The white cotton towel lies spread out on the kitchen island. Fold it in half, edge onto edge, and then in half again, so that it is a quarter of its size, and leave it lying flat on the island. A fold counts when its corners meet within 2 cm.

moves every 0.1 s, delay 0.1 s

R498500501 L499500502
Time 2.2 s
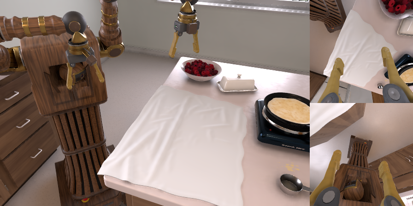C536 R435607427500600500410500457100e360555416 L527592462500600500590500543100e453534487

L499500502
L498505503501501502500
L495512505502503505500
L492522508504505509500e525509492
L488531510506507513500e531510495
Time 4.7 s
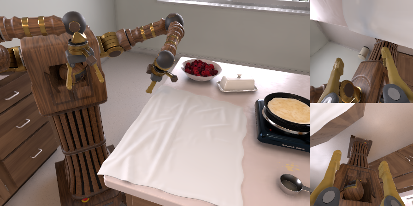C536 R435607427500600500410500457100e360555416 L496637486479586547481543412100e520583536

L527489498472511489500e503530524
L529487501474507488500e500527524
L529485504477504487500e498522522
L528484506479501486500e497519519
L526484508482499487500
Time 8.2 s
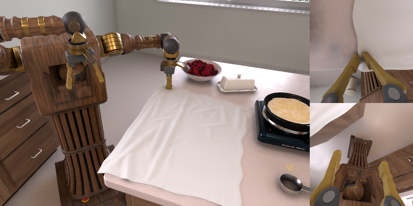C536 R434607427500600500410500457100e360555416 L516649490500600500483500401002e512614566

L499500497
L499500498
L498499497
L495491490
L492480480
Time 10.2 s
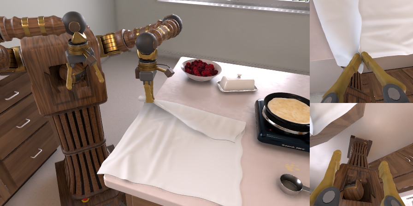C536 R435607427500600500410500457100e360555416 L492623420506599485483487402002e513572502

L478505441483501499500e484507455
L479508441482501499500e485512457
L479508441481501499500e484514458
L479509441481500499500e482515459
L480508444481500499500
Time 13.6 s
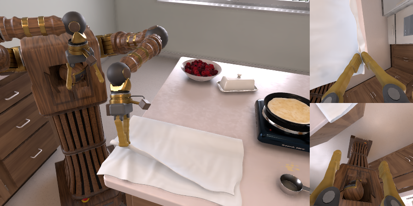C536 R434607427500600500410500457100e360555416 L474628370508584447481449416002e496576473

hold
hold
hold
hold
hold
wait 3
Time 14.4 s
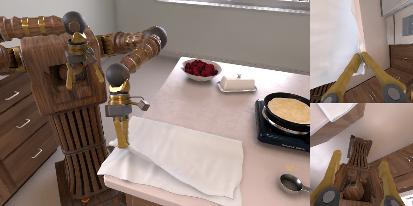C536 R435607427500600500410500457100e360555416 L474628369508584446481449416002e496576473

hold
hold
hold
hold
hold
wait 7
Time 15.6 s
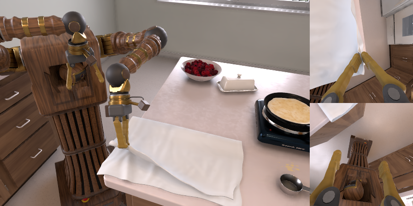C536 R435607427500600500410500457100e360555416 L474628369508584446481449416002e496576473

hold
hold
hold
hold
hold
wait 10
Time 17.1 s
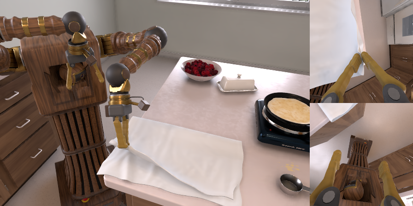C536 R435607427500600500410500457100e360555416 L474628369508584446481449416002e496576473

hold
hold
hold
hold
hold
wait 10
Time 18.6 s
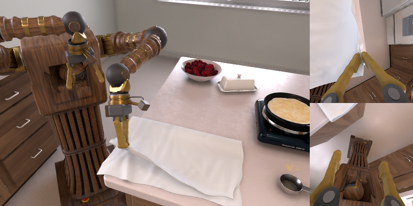C536 R435607427500600500410500457100e360555416 L474628369508584446481449416002e496576473

L496508498499500500500e494517486
L493517493498500500500e492522482
L492525490497500499500
L492525490496500499500
L492522492496500499500
L493519494497500500500
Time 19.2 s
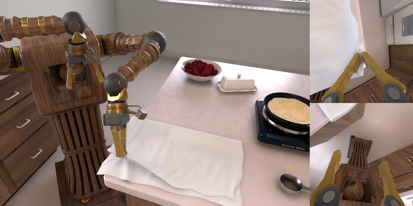C536 R435607427500600500410500457100e360555416 L472636365509582444481446418002e495581469

L493517494497500500500
L495515495
L496510498
hold
L498500502
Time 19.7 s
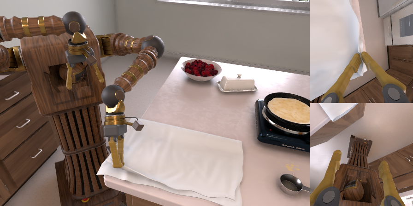C536 R435607427500600500410500457100e360555416 L470643362509580441481443420002e493584466

hold
hold
hold
hold
hold
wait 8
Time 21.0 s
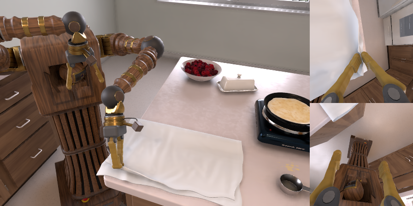C536 R435607427500600500410500457100e360555416 L470643362509580441481443420002e493584466

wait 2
L501489503
L502479504e496504496
L504471505e497501498
L503471506e496501497
L504471505
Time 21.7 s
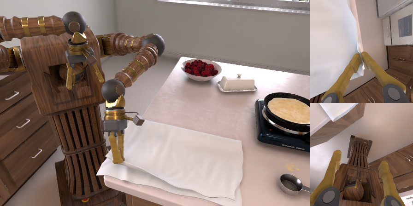C536 R435607427500600500410500457100e359555416 L471635363509580441481443420002e494581468

L503472505
L502480504
hold
hold
L499499502
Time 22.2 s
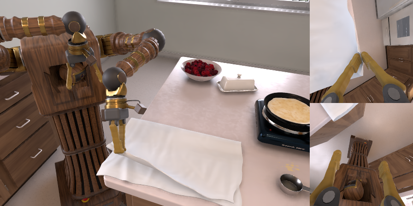C536 R435607427500600500410500457100e360555416 L472628364509580441481443420002e494578470

hold
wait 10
L497510498
L496520494
L495529493
L496529494e490526482
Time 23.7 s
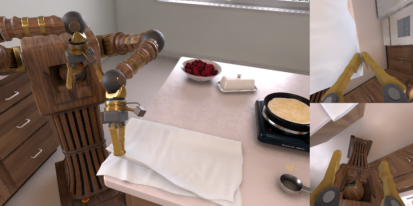C536 R435607427500600500410500457100e360555416 L472632362509581441481444420002e493580468

L496526497e491526483
L497523498e492526485
L498519499
L498515500499500499512
L497508499
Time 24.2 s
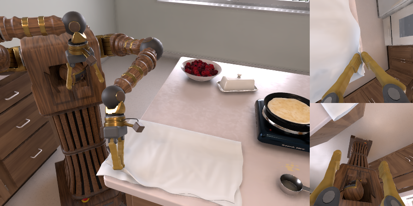C536 R435607427500600500410500457100e360555416 L471643360509580441481443420002e492586465

L496500497500500500528
L496493494
L496490493500500500513
L497487494
L497483495
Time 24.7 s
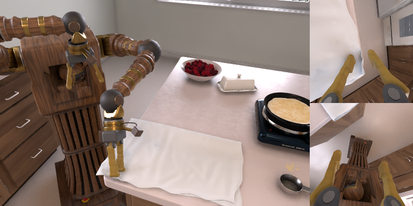C536 R435607427500600500410500457100e360555416 L470643357509580441481443420038e489586462

L497477498
L499470500500500500509
L503460504500501498500
L509453508501503495505e491492496
L519462514502505490500e498494501
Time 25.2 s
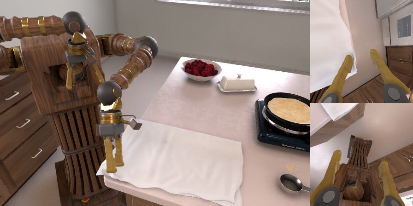C536 R435607427500600500410500457100e360555416 L470630355509580441479444420050e487579463

L530476519503507485505e504498504
L538489523503508482500e510501507
L540493524503509481504
L540494525503509481500
L539494524504509481505
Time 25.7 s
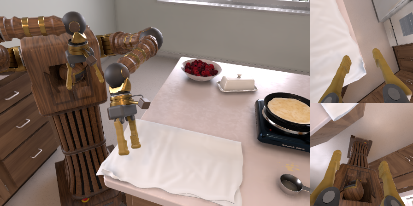C536 R435607427500600500410500457100e360555416 L484622363521579443458454421060e494574472

L539494524504509481500
L539494524504509481505e511504509
L540494524504509481500
L540494524504508481505
L540493524504508481500
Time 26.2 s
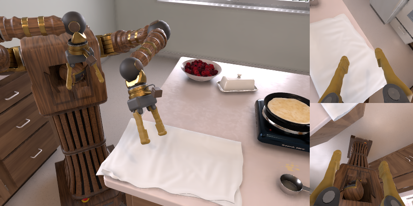C536 R435607427500600500410500457100e359555416 L502619373536574443437474427074e502571482

L539494524504509481504e511505511
L539493524504509481500e512507512
L537494523504508483500
L526496516502505488500
L512498509501503494500
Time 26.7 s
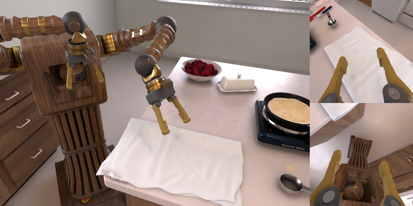C536 R435607427500600500410500457100e359555416 L519617382547566442424497435079e508571492

hold
hold
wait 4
L498499502
hold
hold
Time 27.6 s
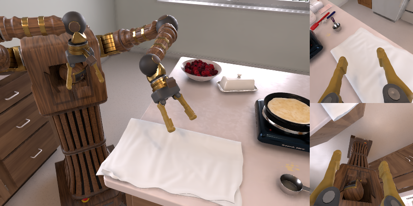C536 R435607427500600500410500457100e360555416 L520617383548565441423500437079e508571493

L499499502
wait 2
L485503495499497506495
L470507489498493513489
L458510484497491518500e482510462
L456511483496490519494e482514462
L456511484496491520500
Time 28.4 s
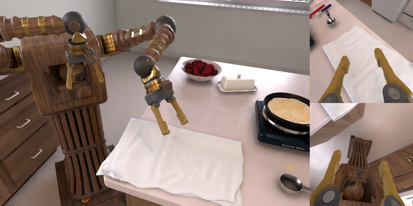C536 R434607427500600500410500457100e360555416 L511619379543570443429487431065e504571486

L456510484496491520495
L455509483496491520500
L455510483496491519494e479517465
L456510483496491519500e480520466
L456510483496491520495
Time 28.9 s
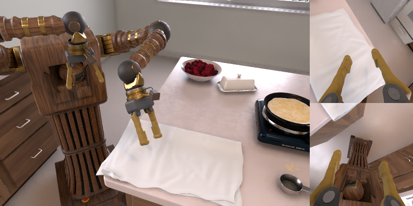C536 R434607427500600500410500457100e360555416 L492624370529577443447464423051e498574476

L456510483496490520500
L456511484496491520494
L456512483496491519500
L459517484497492518500e478527471
L469525486497494513500e481531472
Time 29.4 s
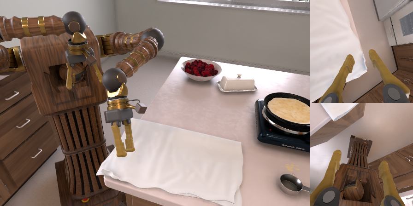C536 R435607427500600500410500457100e360555416 L473629362514580442472447420040e491578467

L481533490e485533476
L491532494499499503500
L495526498499500501488
L498516502
L500509506500500500478
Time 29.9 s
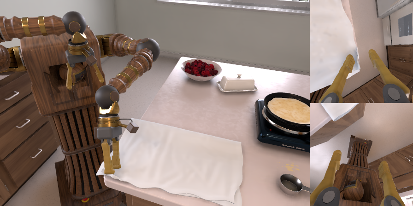C536 R435607427500600500410500457100e360555416 L466642357509580441480443420029e489585462

L501504509
L501503510500500500482
L501503509
L501503508
L501503507
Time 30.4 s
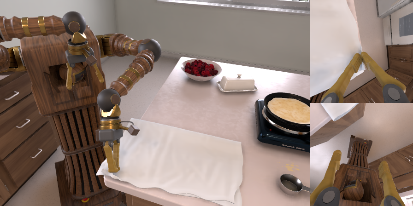C536 R435607427500600500410500457100e360555416 L467644360508580441480443420000e491585464

L500500507
L501491506
L502480505
L503469505e496499497
L504464506e496497498
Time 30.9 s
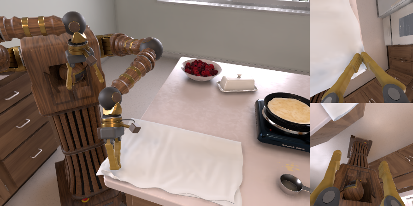C536 R435607427500600500410500457100e360555416 L468641361509580441480443420000e492583466

L507461508e497495499
L509462510e498494501
L510462512e499494501
L510465513e500495502
L507475510e498499498
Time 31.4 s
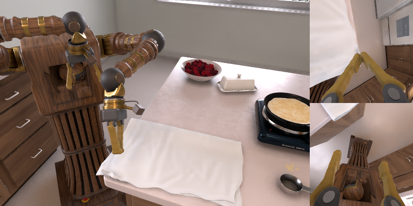C536 R435607427500600500410500457100e360555416 L472625364509580441480443420000e495576471

L503487506e495504493
hold
hold
hold
L511504506503504495512
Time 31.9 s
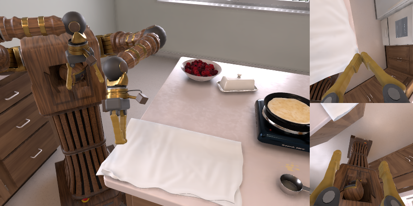C536 R435607427500600500410500457100e360555416 L473620366509580441480443420000e495575472

L523509510506509490523
L533513512508512487500
L535514513508514487520
L534514513508514486500e503518494
L534514513508514486514
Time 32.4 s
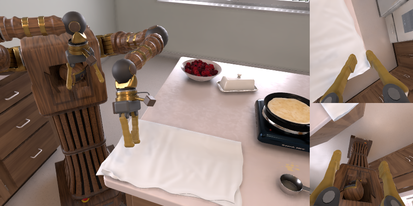C536 R435607427500600500410500457100e359555416 L484625369512584447461455420035e499577475

L534514513509513486500
L535513513509513486514
L534513514509513486500
L534513514508513486513
L535513513508513486500e500517492
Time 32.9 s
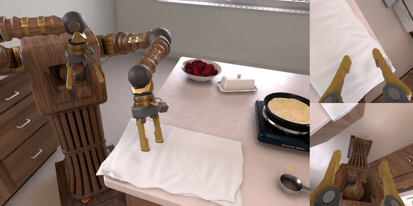C536 R435607427500600500410500457100e360555416 L500631374520587455437476426062e502579477

L534513513508513486511
L533517512508513487500
L529521512507511489500
L519524508505507492500
L509525505
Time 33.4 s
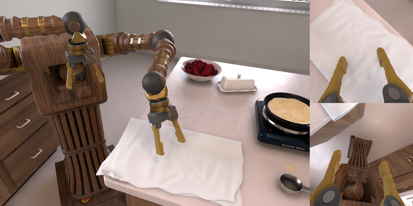C536 R435607427500600500410500457100e360555416 L514639378529587461422497438080e505583479

L502522503501501498500
L500517504
L503510512
L508505521e506511504
L514500530e512509513
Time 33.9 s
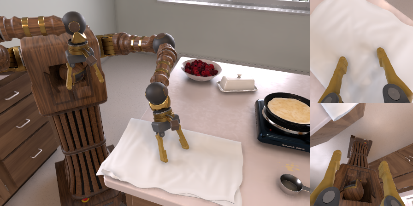C536 R434607427500600500410500457100e360555416 L516647380530587461421501439080e507585481

L518499537e515508519
L521499541e516507524
L521500543500499500500e515506525
L521500544e514507526
L521499544e513508527
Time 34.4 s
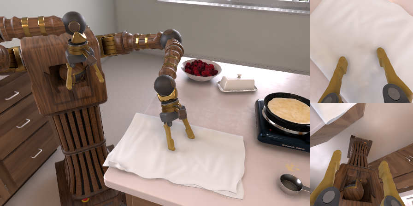C536 R435607427500600500410500457100e359555416 L526647398531587461421500439080e516585497

L522500544
L522499543
L522500543
L521500543501499500500
L520500541
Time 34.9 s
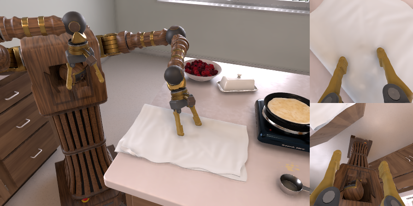C536 R435607427500600500410500457100e360555416 L534647414531587461421500439080e521588516

L518499537
L515500530
L510496524500499500490
L502479517
L491461510501498501490e498490491
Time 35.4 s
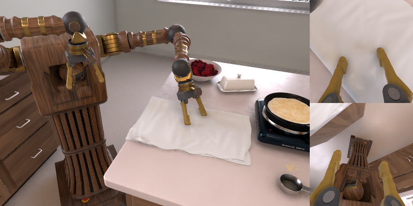C536 R435607427500600500410500457100e360555416 L541647428531587461422500438070e522591529

L477458500503494505500e496482474
L463470492506489508500e494478457
L455483486508485511500
L452489484508483512494
L452492485508483512500
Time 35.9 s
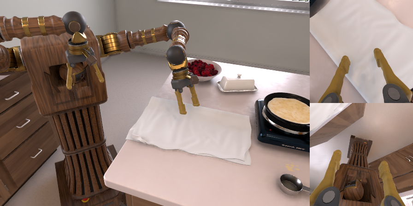C536 R435607427500600500410500457100e360555416 L529634426527592471431497428062e520582519

L452492485508483512497
L452492485508483512500e482488444
L452492485508483512497
L452493485508483512500
L452493485508483512496
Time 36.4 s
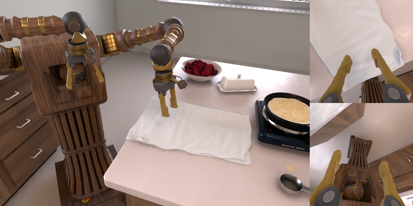C536 R435607427500600500410500457100e360555416 L507630417514599489455497411053e513575501

L452493484508483513500
L455493485508484512500e475501452
L468495490505489508500e482506463
Le489507475
hold
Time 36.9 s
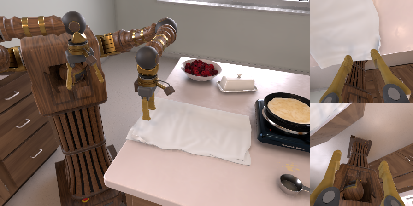C536 R434607427500600500410500457100e360555416 L491628411501600500474501403049e507573488

L499499502500500501500
L499499502
hold
L498501501500500500494
L490509492500503500500
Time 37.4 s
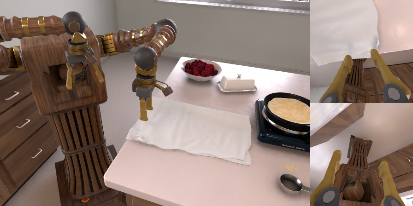C536 R435607427500600500410500457100e360555416 L490628411499600501474500403049e507573488

L481519482500506500489
L475526475500509500500
L475529475499509500500
L482530483499507500500
L489529492
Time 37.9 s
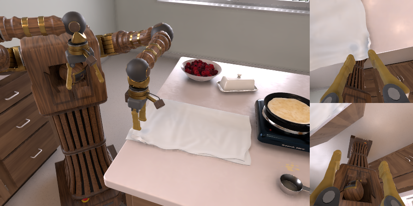C536 R434607427500600500410500457100e360555416 L482639402499600501464501407036e501577477

L495525498e494522483
L498520501499500500497
L499512502
hold
hold
